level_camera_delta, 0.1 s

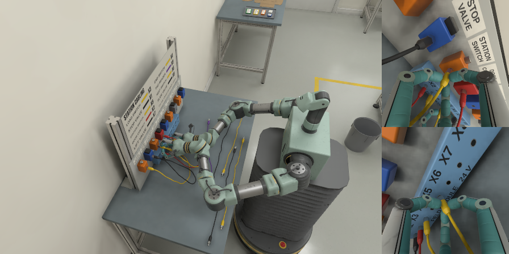R -152 1251 1009, -89 34 29, 32 94 -10, 14, tips 0 -17 133, 12 7 134, -12 7 134. L -197 1135 867, -89 34 30, -33 -94 11, 14, tips 0 16 133, 13 -7 133, -12 -7 134. Base. Camera 1299, -3 75 67, 100 3 0

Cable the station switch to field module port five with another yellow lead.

R499500501500500500486t500511494i490494490m510494490 L498501500500500500486t500493496i493504493m508504493
